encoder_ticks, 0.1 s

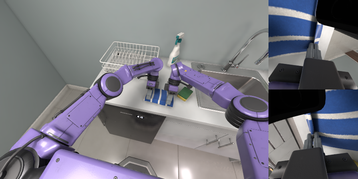R joints 89 16 73 56 77 120 89, 525 -112 24, -49 2 -87, 87 -4 -49, 8. L joints 92 -10 48 31 4 -120 -19, 533 16 24, -49 2 -87, -87 4 49, 2. Torso joints 755. Camera 124 17 596, 61 14 -78, 23 -97 0
3061,2228,2876,2687,2924,3417,3064,8,3096,1932,2597,2398,2096,686,1827,2,755

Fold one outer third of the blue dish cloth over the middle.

3061,2228,2876,2687,2923,3417,3064,7,3094,1929,2597,2392,2098,682,1828,3,755
